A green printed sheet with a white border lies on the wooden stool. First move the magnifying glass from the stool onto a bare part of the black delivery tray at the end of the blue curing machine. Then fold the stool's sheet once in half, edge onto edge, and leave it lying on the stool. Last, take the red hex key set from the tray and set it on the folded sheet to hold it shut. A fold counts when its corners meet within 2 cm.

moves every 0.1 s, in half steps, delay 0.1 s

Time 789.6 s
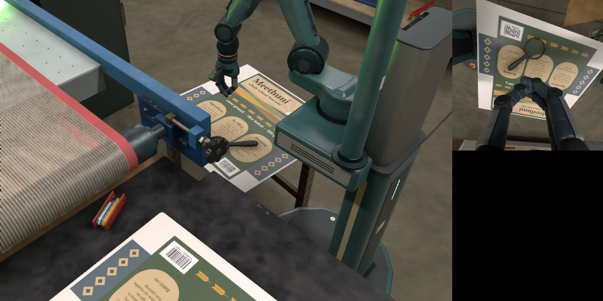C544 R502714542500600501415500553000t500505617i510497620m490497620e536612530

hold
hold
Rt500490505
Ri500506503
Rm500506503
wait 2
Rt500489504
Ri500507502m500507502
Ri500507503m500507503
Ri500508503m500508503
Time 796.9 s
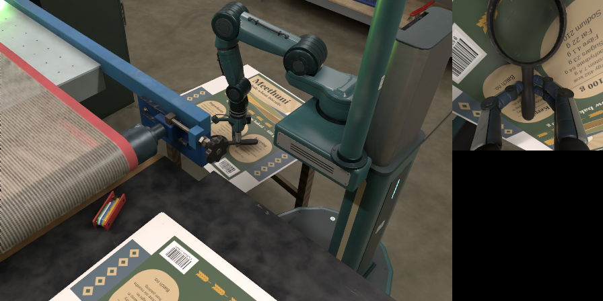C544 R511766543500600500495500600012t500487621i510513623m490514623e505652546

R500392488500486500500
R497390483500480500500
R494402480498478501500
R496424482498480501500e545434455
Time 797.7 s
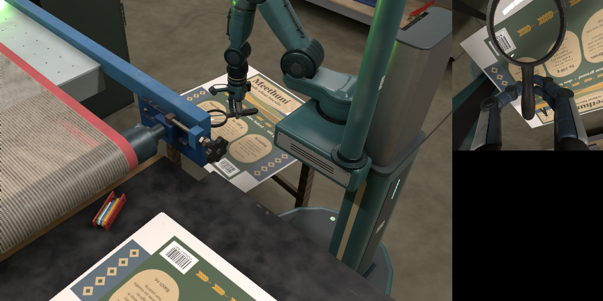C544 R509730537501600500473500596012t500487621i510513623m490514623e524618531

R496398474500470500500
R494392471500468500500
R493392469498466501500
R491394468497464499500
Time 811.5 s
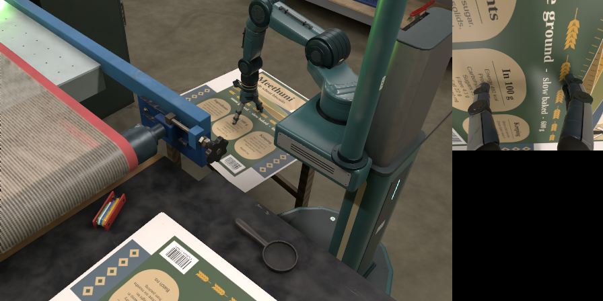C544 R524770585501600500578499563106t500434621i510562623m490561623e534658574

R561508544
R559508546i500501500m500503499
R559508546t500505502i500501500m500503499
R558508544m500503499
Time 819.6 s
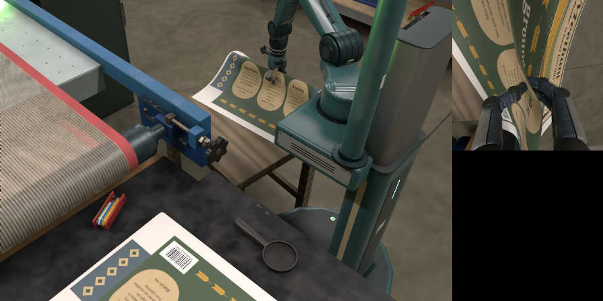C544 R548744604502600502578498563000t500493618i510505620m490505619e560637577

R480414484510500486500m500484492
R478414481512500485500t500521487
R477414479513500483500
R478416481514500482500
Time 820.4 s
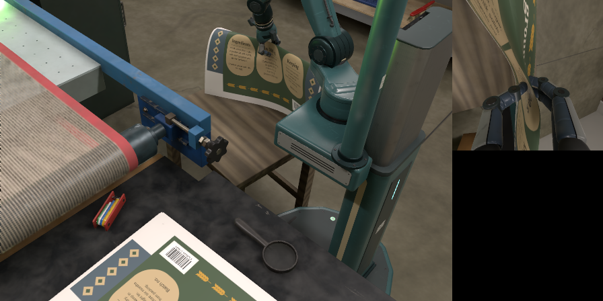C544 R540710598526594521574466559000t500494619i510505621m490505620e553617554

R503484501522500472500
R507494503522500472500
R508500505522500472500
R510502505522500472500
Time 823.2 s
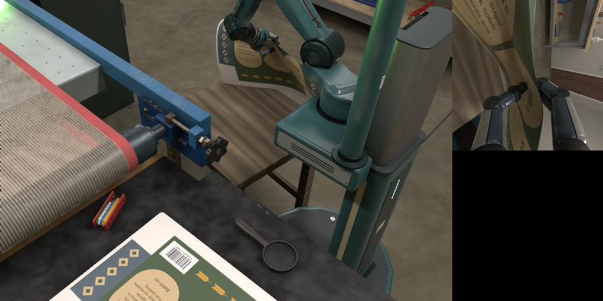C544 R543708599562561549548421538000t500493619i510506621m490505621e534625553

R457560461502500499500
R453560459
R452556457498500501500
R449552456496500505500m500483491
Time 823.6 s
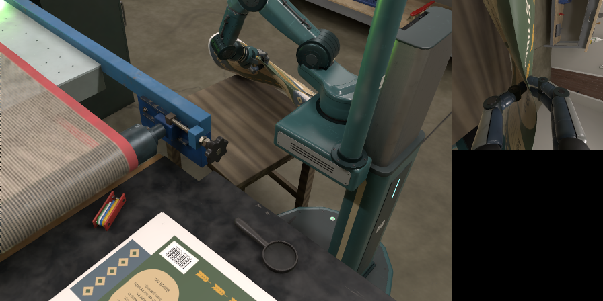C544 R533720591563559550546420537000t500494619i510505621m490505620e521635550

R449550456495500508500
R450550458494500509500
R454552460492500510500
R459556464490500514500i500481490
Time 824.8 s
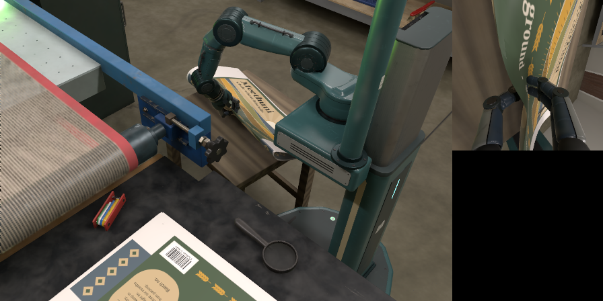C544 R507757571544583534565444552000t500493619i510505621m490505621e505657543

R490542492487500520500
R496526493491500513500
R499508498
hold
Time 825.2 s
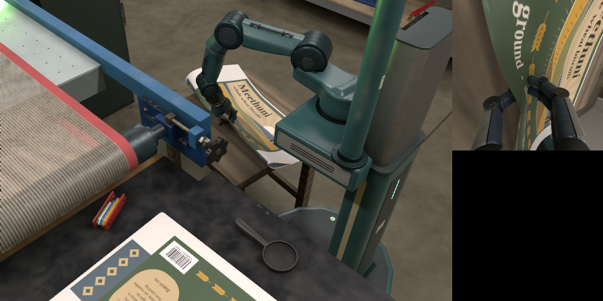C544 R505766569533591526571458556000t500493619i510506621m490505621e506661546

R503500501498500501500
hold
hold
hold
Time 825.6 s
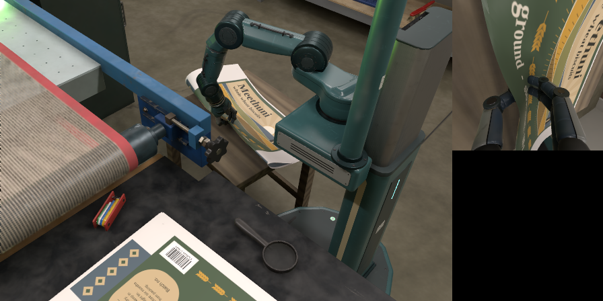C544 R504766568532591526571459557000t500493619i510506621m490505621e506660546

R493500493490500511500t500520488i500483491m500485492
R482498483482500521500t500501499i500502500m500503500
R476496477478500528500t500475504i500526503m500527503
R475498475476500529500t500464502i500533502m500534502
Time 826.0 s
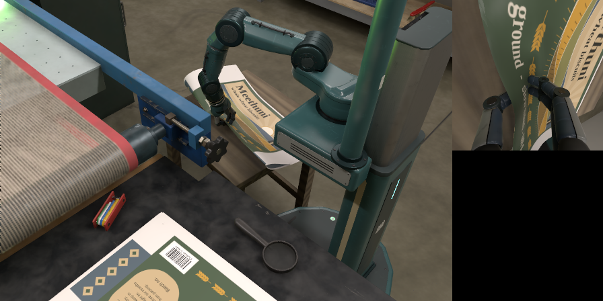C544 R502766567526595520574467559000t500492620i510507622m490507621e507658547

R476504477476500529500t500463500i500536500m500537500
R478512481476500529500t500473497i500529496m500520498
R485518488478500525500t500492499i500514498m500508499e520512528
R491522494483500522500t500501501i500505499m500501500e536526524
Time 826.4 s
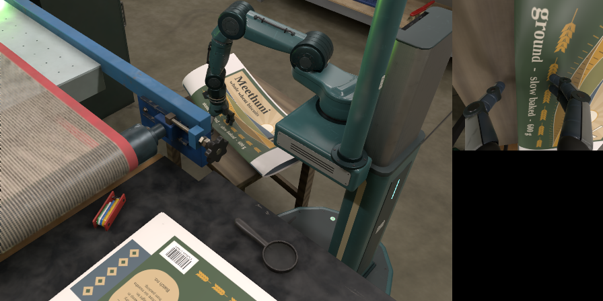C544 R496767561505600503578494562074t500454622i510543623m490542623e509656551

R497516495489500516500t500505501m500499500e533522515
Ri500498500
Ri500496501m500498501
Ri500495501
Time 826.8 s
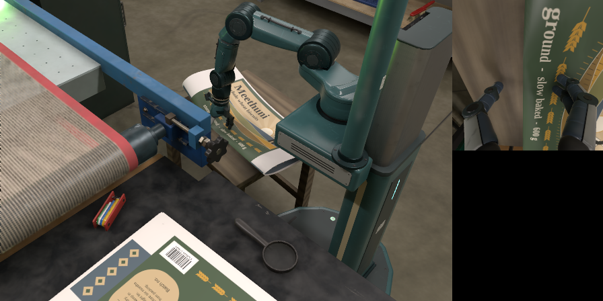C544 R495769561494600496578507562077t500456622i510549622m490545622e514658554

Ri500493501m500497502
Ri500492501m500496502
Ri500490502
Ri500490502m500496502
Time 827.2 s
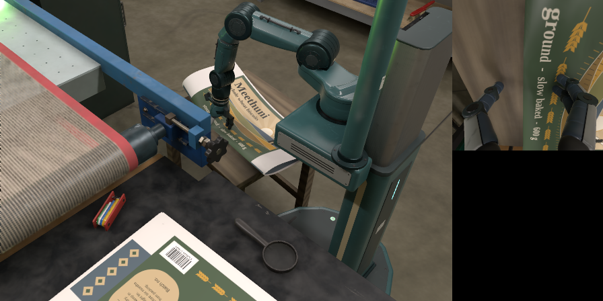C544 R495769561494600497578507562076t500456622i510548622m490544622e514658554

Rm500496502
Ri500490501m500496502
Ri500490501
Rm500496501
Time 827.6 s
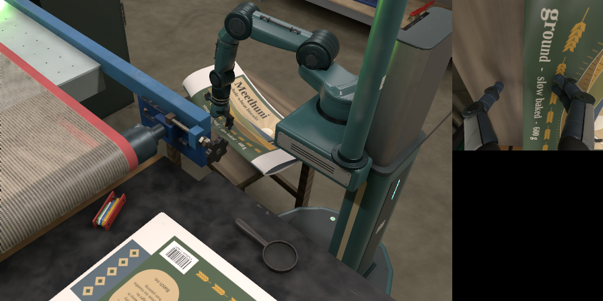C544 R495769561494600497578506562074t500456622i510545623m490544623e514658554

Ri500491500
R499508498495500503500m500496501
Ri500491500m500496501
hold
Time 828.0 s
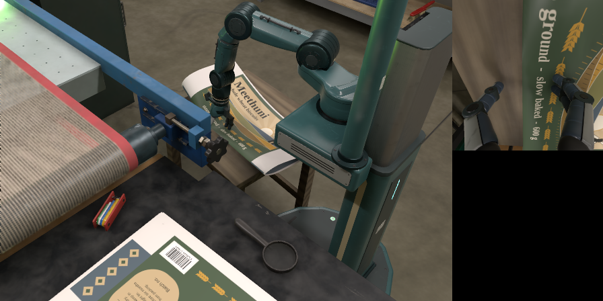C544 R495769561494600496578507562072t500456622i510543623m490543623e514658554

hold
Ri500494501
hold
Ri500495501
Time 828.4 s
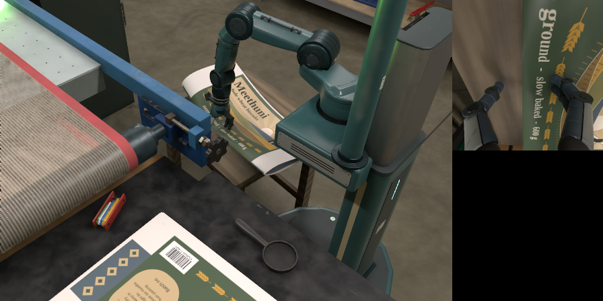C544 R495769560494600496578507562071t500456622i510541623m490543623e514658554

R496506498
R496484498i500496501
R497458499
R500428500i500498500m500500501
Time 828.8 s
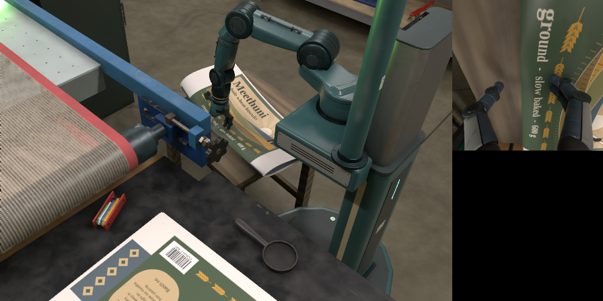C544 R494767560494600495578508562069t500456622i510538624m490540624e514657554

R502408499i500502499m500502499
R497402507501500502500i500505499m500503499
R487408520504500502500
R467430542506498506500
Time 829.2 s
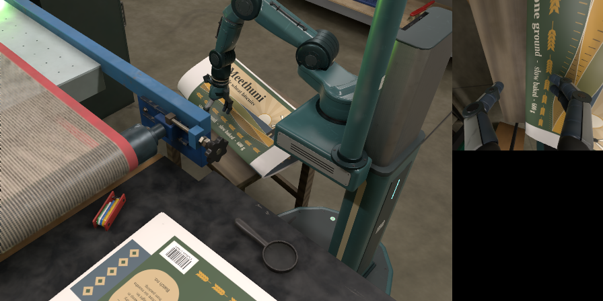C544 R493748561492600496578509562070t500456622i510540623m490542623e519641552

R450454564510500508500i500502500
R441478579513500509500
R437494584514500510500
R435506585515500512500
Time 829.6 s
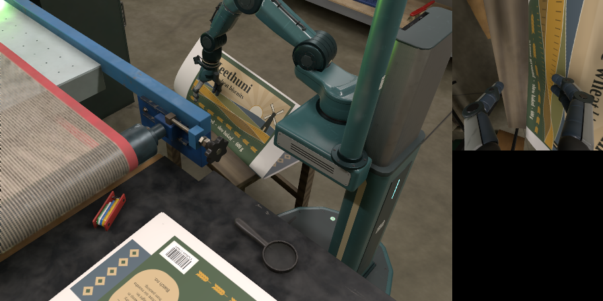C544 R482740576487599503577508563072t500456622i510542623m490543623e520637554

R438514581515500512500
R450538564514500510500
R465564543510500508500
R482580521
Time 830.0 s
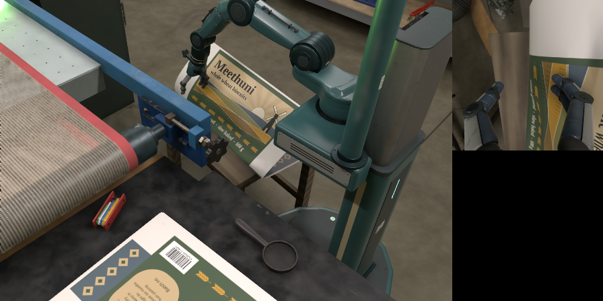C544 R470746591480597512577508564072t500456622i510542623m490543623e516649558

R493584504
R498578497
R500568496
R501556497m500499500
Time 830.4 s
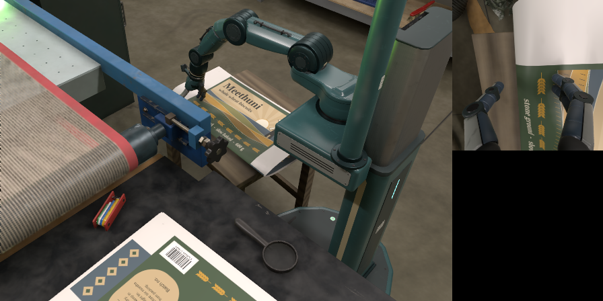C544 R468762593479597513577508564072t500456622i510542623m490544623e513666560

R501546497m500498500
R501526497501500502500
hold
Rm500497502
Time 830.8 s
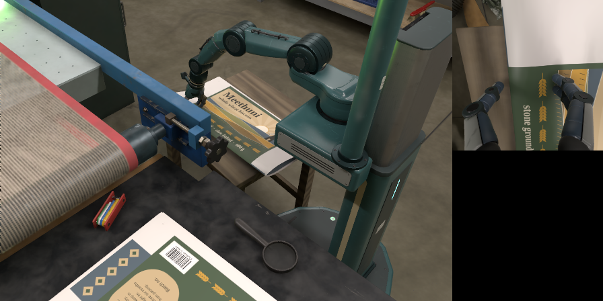C544 R468769593479597514577507564073t500456622i510542623m490545622e513675559

Rm500496502
Rm500496503
hold
R503502498m500495503
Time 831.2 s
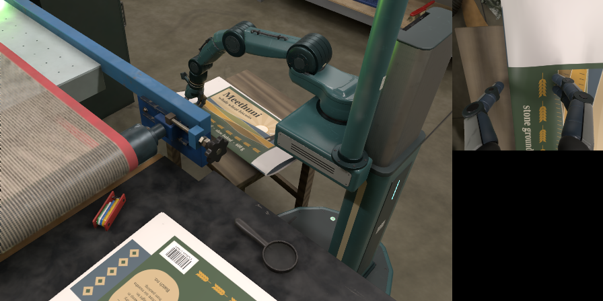C544 R468769593480597515577506564073t500456622i510542623m490545622e512675558

R502478499
R502448496m500495502
R504416495e513420506
R515406483496500500500m500498500e514408500
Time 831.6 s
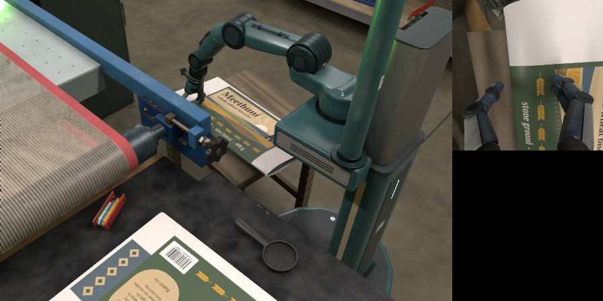C544 R467762592479597514577507564071t500456622i510542623m490541625e512669559

R529416460492500495500m500501499e517410489
R542438436489500490500m500503498e515418479
R556466420486500490500
R563488409484500489500
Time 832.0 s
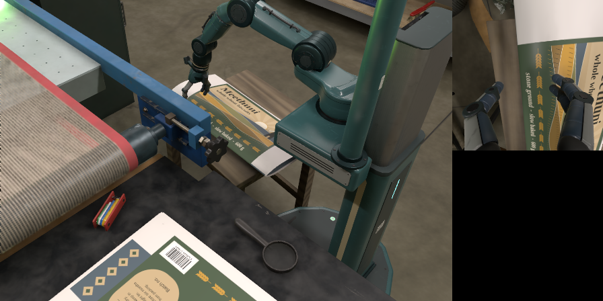C544 R474746583482598509577508563071t500456622i510542623m490541624e516649557

R566498406483500487500
R566500406483500485500
R564502406483500485500
R564502406483500487500
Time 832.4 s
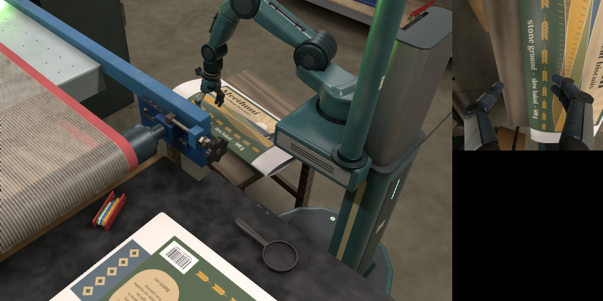C544 R488746563491600498578508562072t500456622i510542623m490543623e518640551

R565500405483500487500
R566500406483498487500
R564502406484498486500
R562506407484500486500
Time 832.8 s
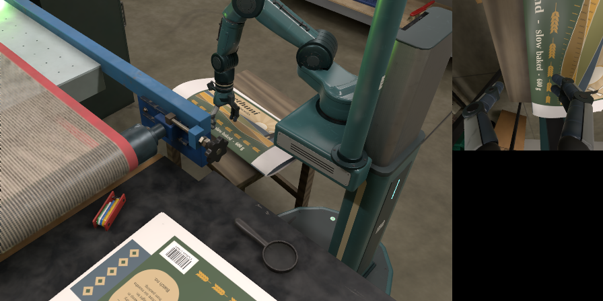C544 R501746542500599486578509562072t500456622i510542623m490543623e518635545

R560516411483500487500
R550534429486500490500
R529560456491500494500
R511576479
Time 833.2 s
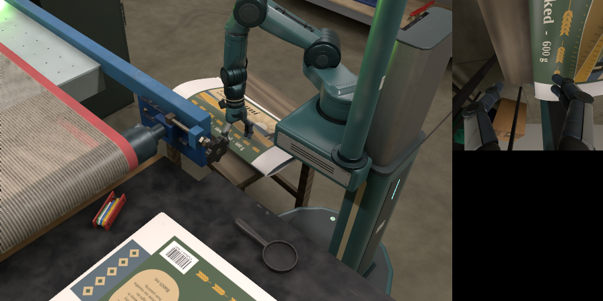C544 R512752525508597477579508561072t500456622i510542623m490543623e518638537

R502574492
R500562496
R499552498
R500538500
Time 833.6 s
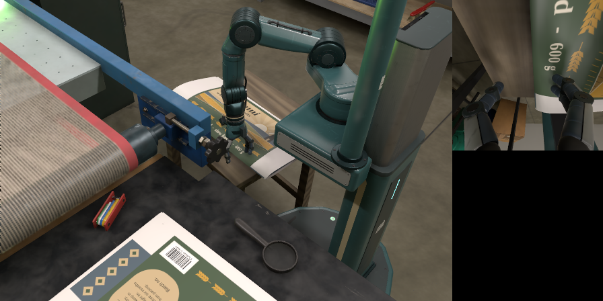C544 R512767523509597476579508561072t500456622i510543623m490543623e515653536

R502520499
hold
hold
Ri500499503
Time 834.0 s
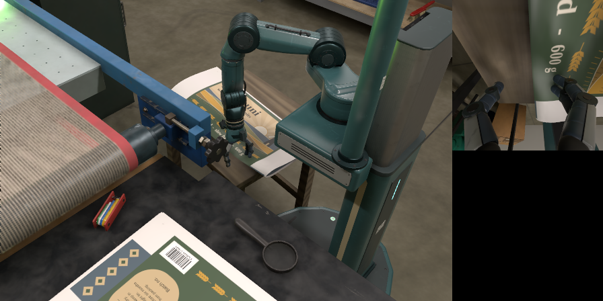C544 R512769523510597478579506561073t500456622i510544621m490543623e514657535

hold
Ri500498504
hold
Ri500498504
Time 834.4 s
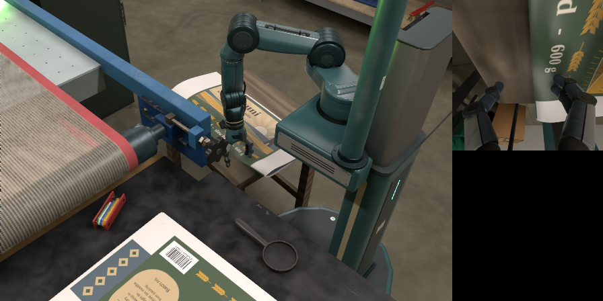C544 R512769523510597478579505561072t500456622i510544622m490543623e513657535

hold
hold
Ri500498503
hold
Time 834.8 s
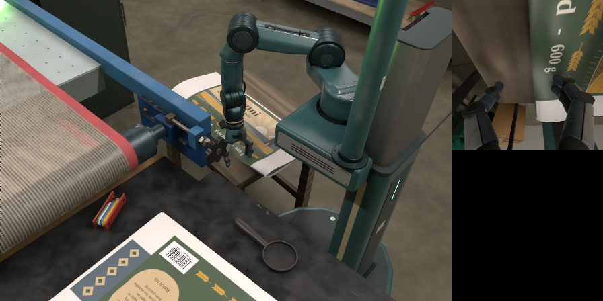C544 R512769523510597479579505561072t500456622i510543623m490543623e513657535

hold
hold
hold
Ri500497503
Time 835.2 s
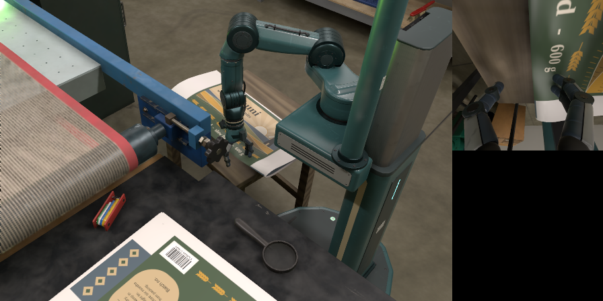C544 R512769523510597479579505561072t500456622i510543623m490543623e513657535

hold
hold
hold
hold
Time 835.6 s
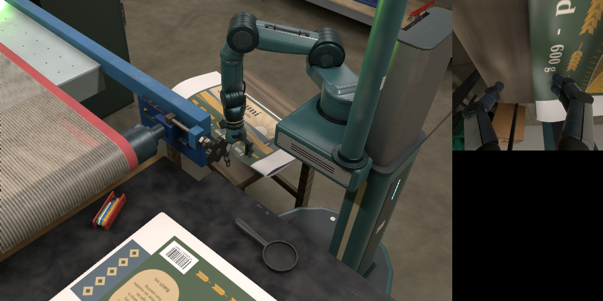C544 R512769523510597479579505561072t500456622i510543623m490543623e513657535

hold
hold
hold
hold
R500484500
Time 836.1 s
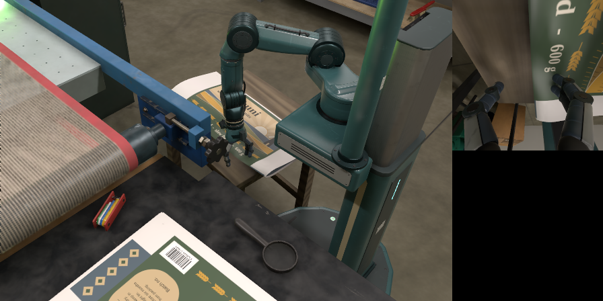C544 R512769523510597479579505561072t500456622i510543623m490543623e513657535

R498452501
R492420510496502505500e526428512
R483406522501500506500i500499499
R466424547508500509500i500501498
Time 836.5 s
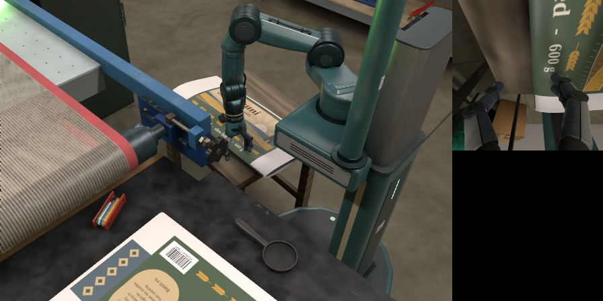C544 R511760524509597477579507561071t500456622i510541626m490543623e516648536

R446454572512500511500i500502498
R433478585516500514500
R429492590518500514500
R428498592518500514500
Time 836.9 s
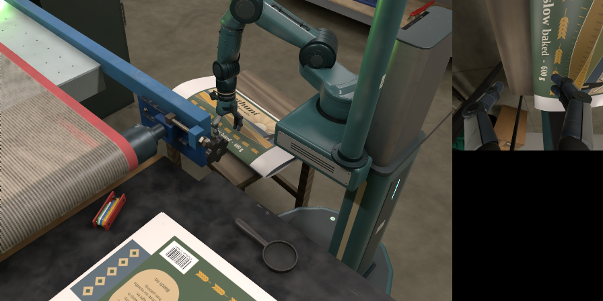C544 R500749538501599485578509561072t500456622i510542624m490543623e516637542

R428500592518500514500
R428502592520500516500
R428502592520500516500
R428500592520500516500
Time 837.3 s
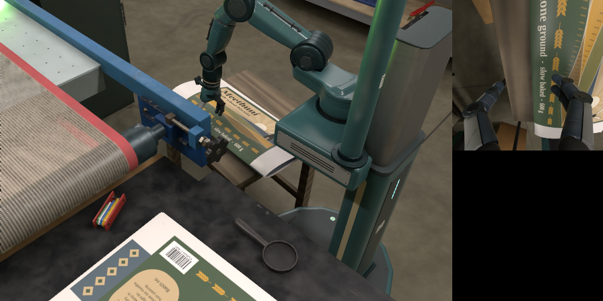C544 R484749558491600498578509563072t500456622i510542624m490543623e513640548

R428500592520500516500
R428500592520500516500
R429508587520500516500
R444534566516500514500
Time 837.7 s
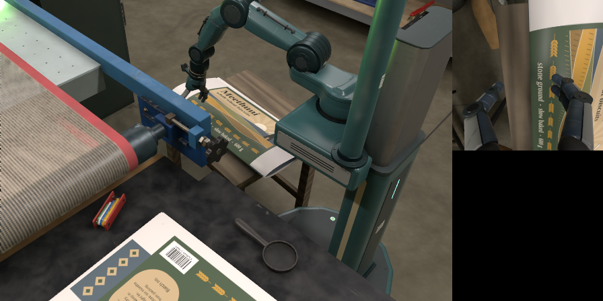C544 R469749578480597511577508564072t500456622i510542624m490543623e511649553

R462562541511500510500
R480574517
R491572501
R497562495
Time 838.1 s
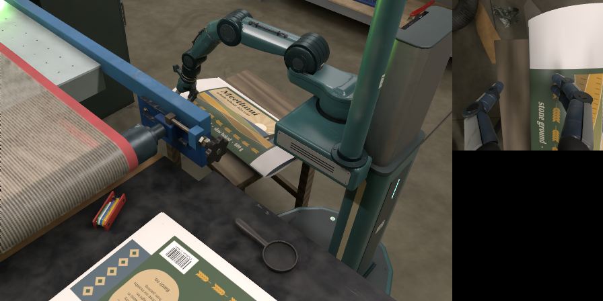C544 R460760589475595518576508564072t500456622i510542624m490543623e508666555

R499550494
R501528497
hold
Rm500498502
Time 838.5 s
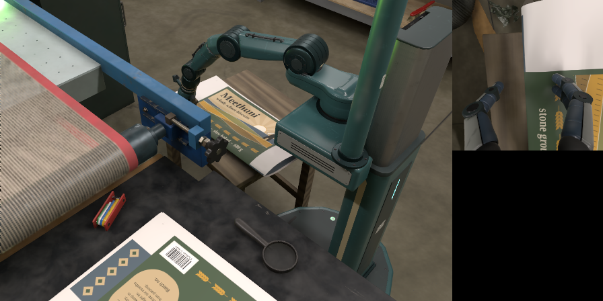C544 R459769588475595519576507564073t500456622i510542624m490544622e508676553

R503512498
Rm500498503
Rm500497503
hold
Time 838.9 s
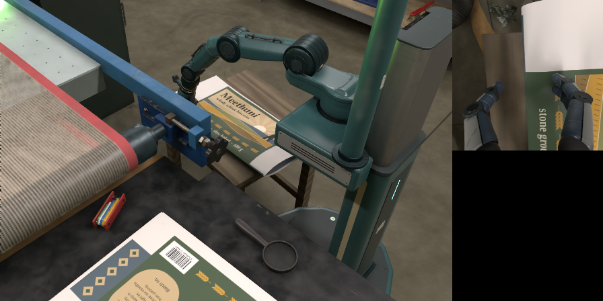C544 R459769588475595520576506564072t500456622i510542624m490544622e508676553

Rm500497503
hold
hold
hold
R502482499
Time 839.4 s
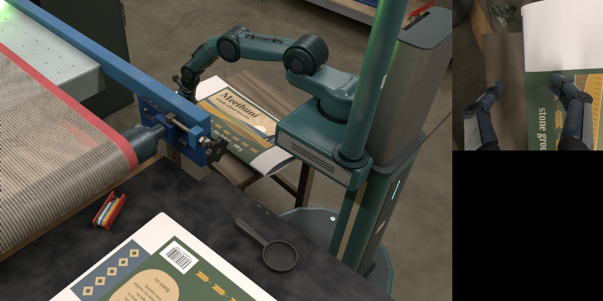C544 R459769588476595520576506564072t500456622i510542624m490543623e508676553

R501448497
R501414494498496504500
R507394484498492501500m500499500e514396500
R513390468500488500500m500501499e520394490
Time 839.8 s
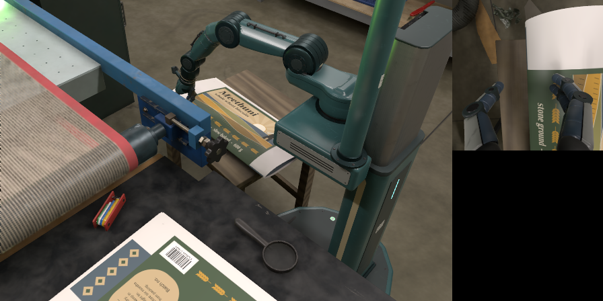C544 R459756588474595519575507566071t500456622i510542624m490541625e508665554

R516396454501482497500m500502498
R518404442501478497500
R522410434501476494500
R525412430501474494500
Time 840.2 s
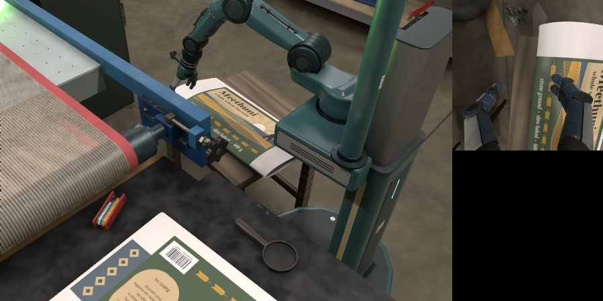C544 R462735577473595516566506575072t500456622i510542624m490542623e512642549

R523412427501472494500
R524412429502470496500
R524414429502468496500
R524414429501468494500
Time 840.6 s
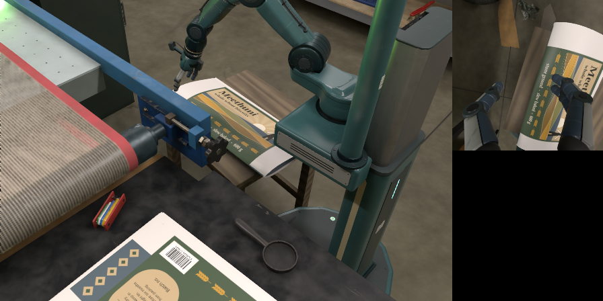C544 R466717562472595513549502587072t500456622i510542624m490543623e520625540

R523414427503468493500
R523414427504466495500
R522416425502466496500
R522418422502466496500
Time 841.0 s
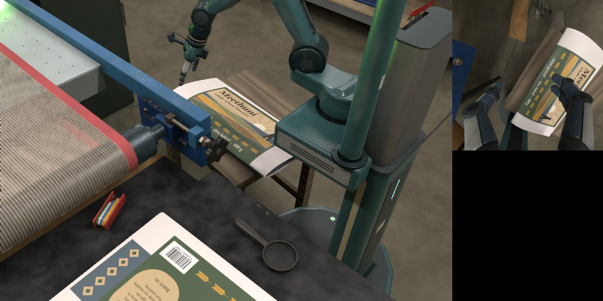C544 R470699547473596509527498596072t500456622i510542624m490543623e532614530

R520422419505464497500
R517426414505464497500
R515430411505464497500
R512438405505464497500e524494478
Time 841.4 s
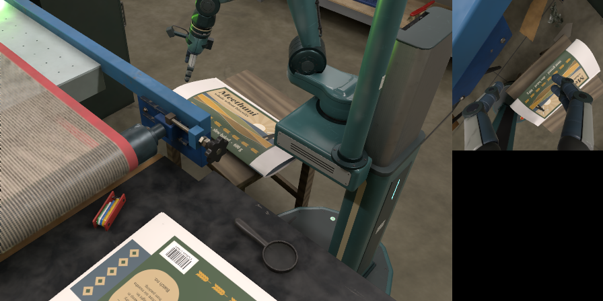C544 R474683529472596506502495600072t500456622i510542624m490543623e543609522

R509444402505462497500
R507452399505462497500
R504460394504464500500
R499472390504464500500
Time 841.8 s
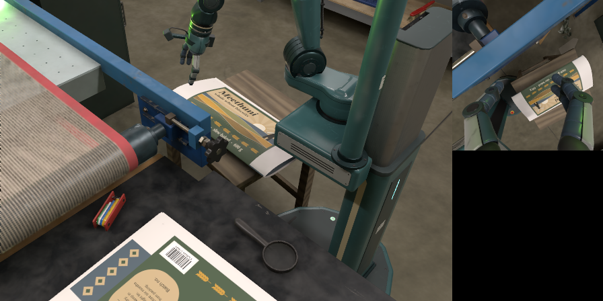C544 R475671508473596503474490596072t500456622i510542624m490543623e547608517

R496482389504464500500
R492492389506464501500
R490498390506466501500
R488504390504466502500
